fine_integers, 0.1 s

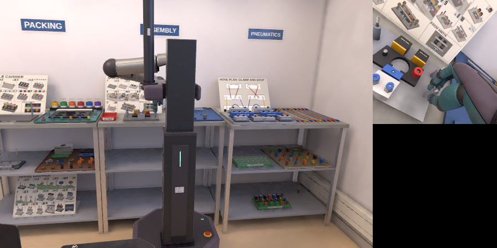R 426 102 67, 2 2 -100, 100 1 2, 6, tips 14 35 124, 24 55 126, 6 58 125, -10 42 56, -22 42 51. Base. Camera -1489 186 472, 96 -15 -25, -15 -99 3
42581,10169,6740,22119,22254,393,648,1432,3483,12450,2408,5495,12560,589,5766,12484,-1005,4244,5614,-2194,4174,5113,0,0,0

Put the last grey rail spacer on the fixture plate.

42550,10166,5488,22126,22246,405,0,1721,4432,12229,2256,4785,12292,584,5450,12346,-1052,4195,5673,-2157,4175,5101,-4,4,2
